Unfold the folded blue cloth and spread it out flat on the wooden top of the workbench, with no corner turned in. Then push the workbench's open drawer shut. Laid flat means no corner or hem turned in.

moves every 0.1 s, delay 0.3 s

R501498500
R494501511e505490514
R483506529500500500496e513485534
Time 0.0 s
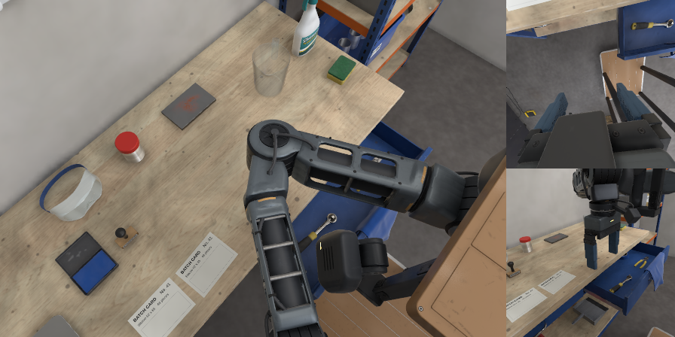C566 R517700242500600499566500575094e509657331

R476509542
R474509546
R476509545
R479509546501501501496e524504538
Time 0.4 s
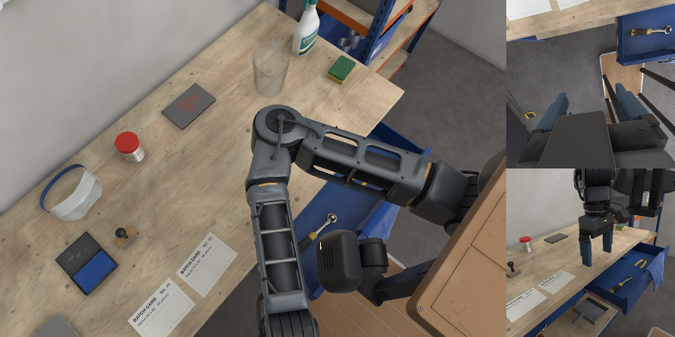C566 R510703253501600499566500576090e513654342

R486509546
R491509547
R498510548
R504510549501500500496
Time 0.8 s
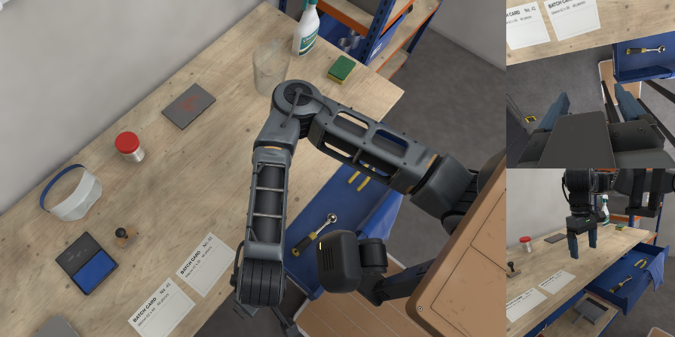C566 R501707272500600500566500575086e523657359

R509510549
R513510550e543505535
R516510549500500500500e546504533
R519509547500500500496e547505529
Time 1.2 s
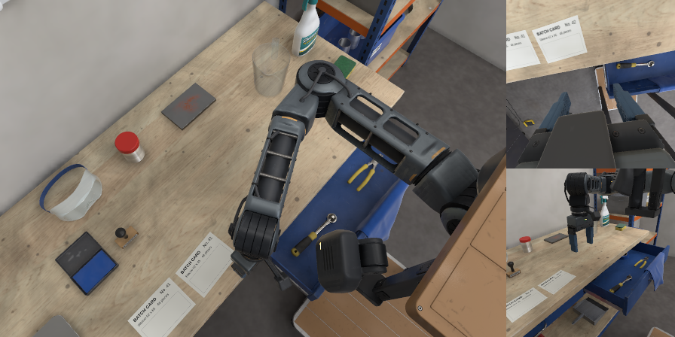C566 R501712293500600500566500575082e538661375

R522510545e549506527
R525509544
R528509543
R531508541500500499496
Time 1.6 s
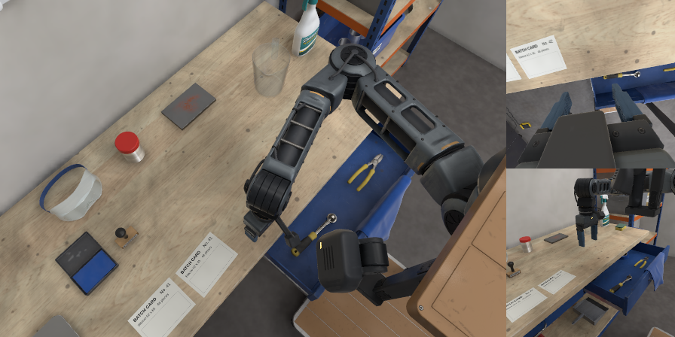C566 R508717313500600500566500575078e559663388

R534508539e557502514
R537508537e561499512
R538508536
R539509536500500500496
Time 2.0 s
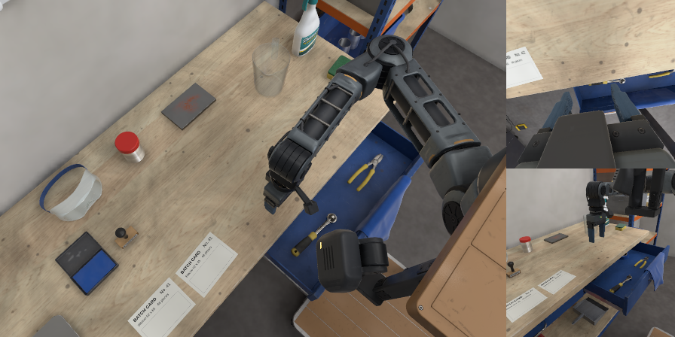C566 R519721329500600500566500575074e577666395

R538508536
R539508536
R539508534e560496490
R540508532501500499497e559493488
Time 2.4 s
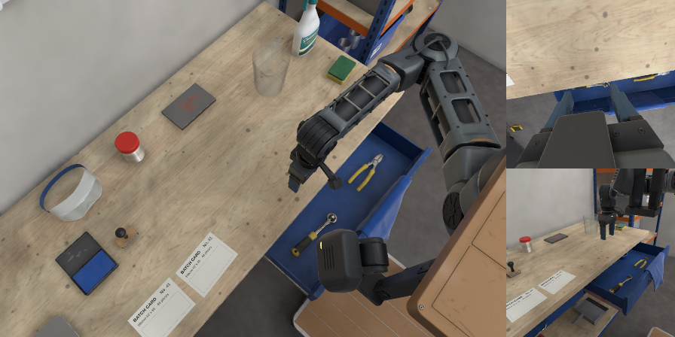C566 R536726347500600499566501575070e612667398

R541508528501500500507e557496483
R542508524500500500500e557496480
R544508518499500499500
R546508512499500498496
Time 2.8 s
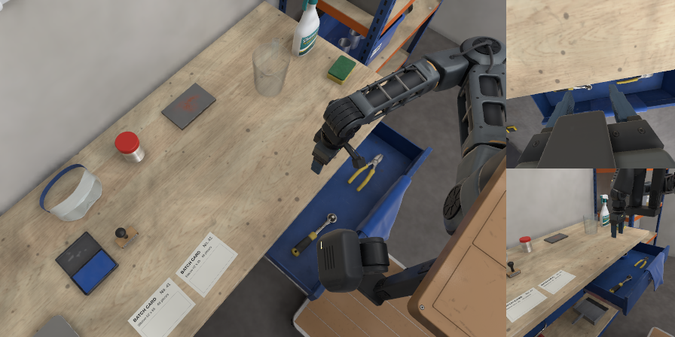C566 R553730362500600500566500575067e638665393

R549508505498500497500
R551508501498500497495
R552508496498500497505
R553508492498501497507
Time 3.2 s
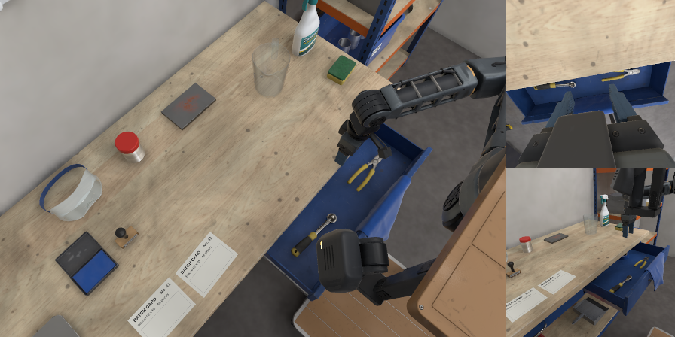C566 R572734368502600498566500575067e660664382

R553507491497501497500e541488459
R553507491497500497500e539484457
R540505493
R518502496
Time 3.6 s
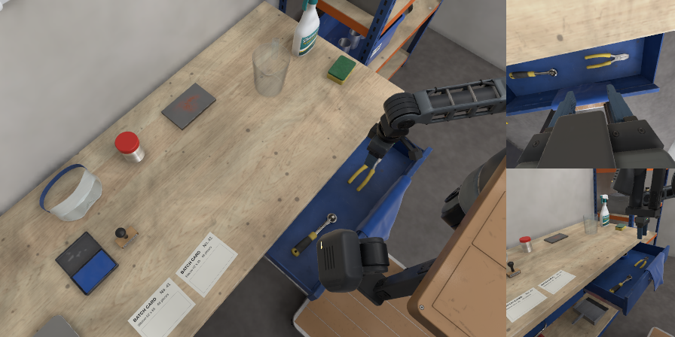C566 R595738366506600495566500575060e680661365

R504499498500500499500
R500498499
hold
hold
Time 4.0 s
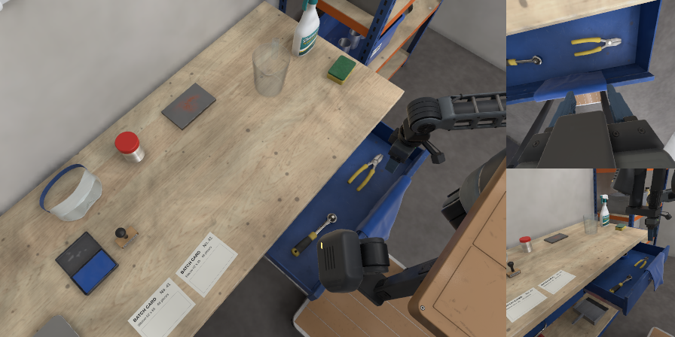C566 R605740365507600493566500575060e687657356

hold
R500497499
hold
hold
R502501497
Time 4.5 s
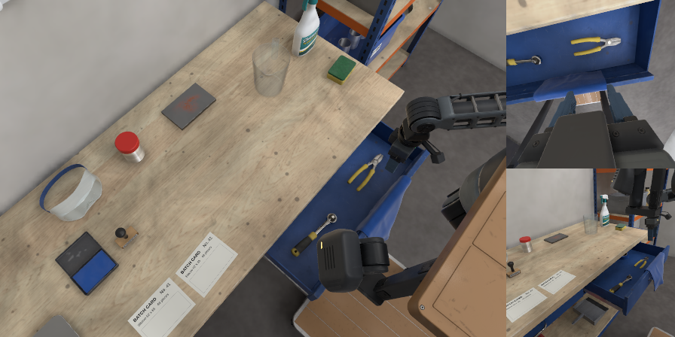C566 R605740365508599493566500575060e687657357

R513513492502500502500
R525527486503500504500
R531533483504500505500
R529532484504500505500e522502454
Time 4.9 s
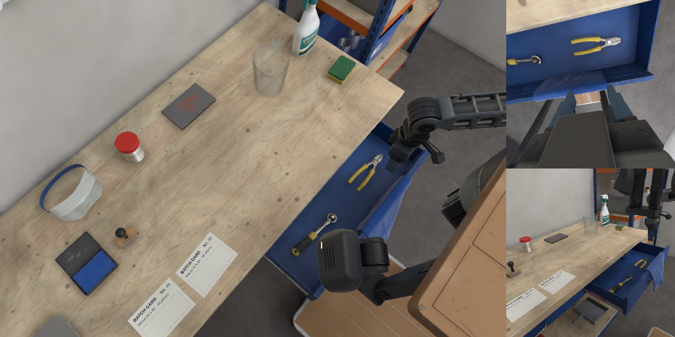C566 R607742364507600494566500575060e689658354

R521526488503500503500e511493476
R513520493502500501500e504498490
R506516497e502507495
R502514499e500510499
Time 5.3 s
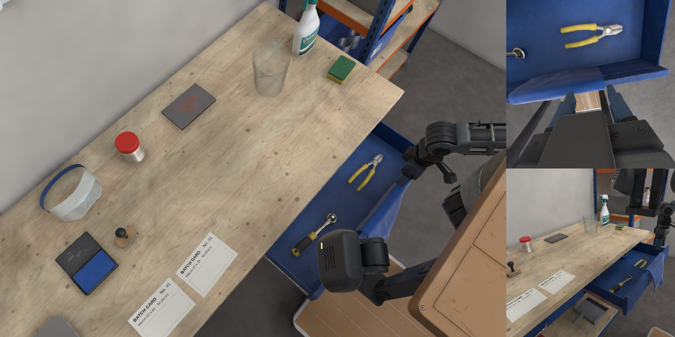C566 R618756358500600499566500575060e698661336

R500513499
R500512499
R501507499
R500501499
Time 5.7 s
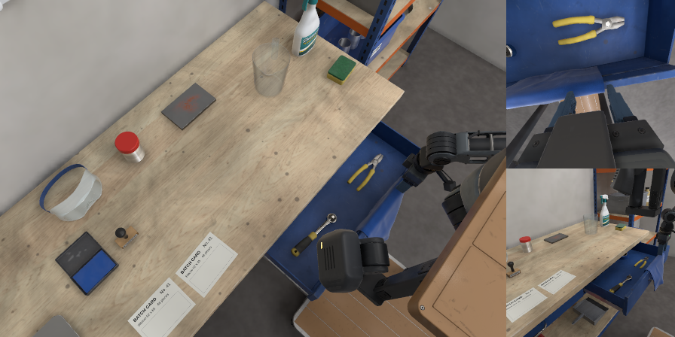C566 R619762357500600500566500575060e698663335

hold
hold
hold
hold
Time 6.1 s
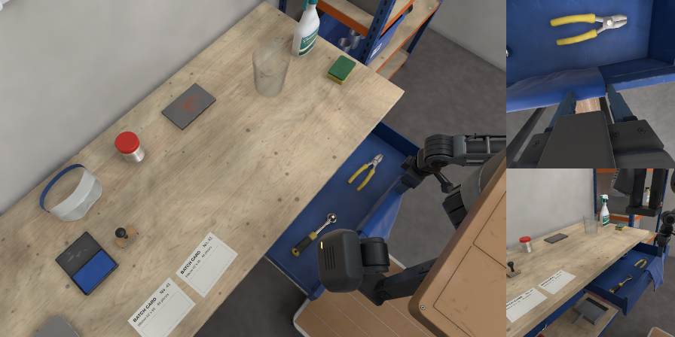C566 R619765357500600500566500575060e698666335

hold
R500500499500500500490
R500501499500500500490
R500502499501500500490
hold
R501502500501500499490
R502502500500500499490
R502502500500500499490
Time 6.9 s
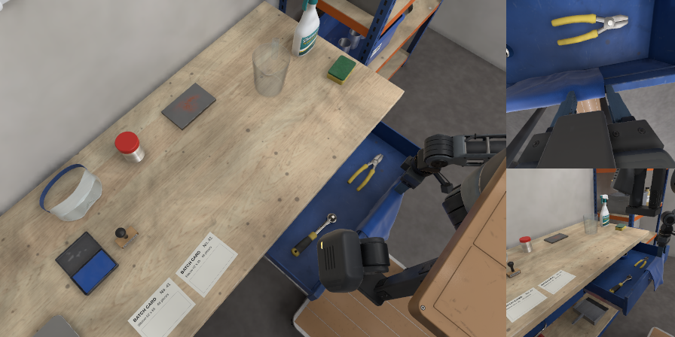C566 R619765357499600500566501575050e698666335

R502502500501500499490
R502502500501500499490
R502502500501501499490
R502502500501501499490
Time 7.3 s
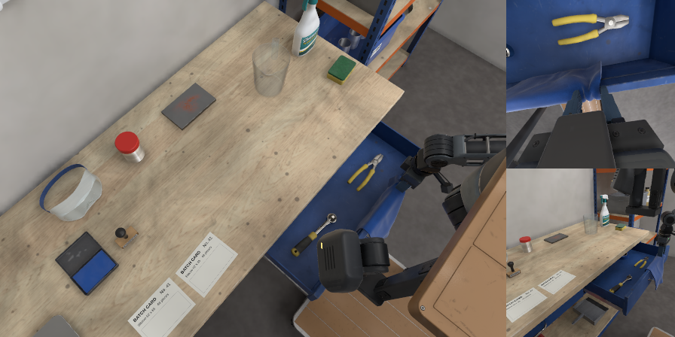C566 R619765357499600500565501576031e698666335

R502502500500500499490
R502502500500500499491
R502502500501500499494
R501502500501500499495
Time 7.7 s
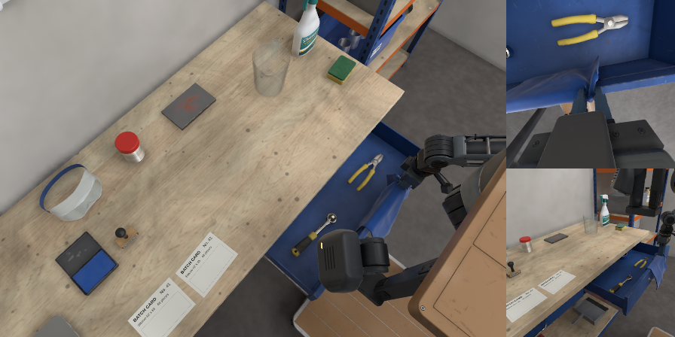C566 R619765357499600500566501575013e698666335

hold
R501500500
R500488501
R497474503500501499500
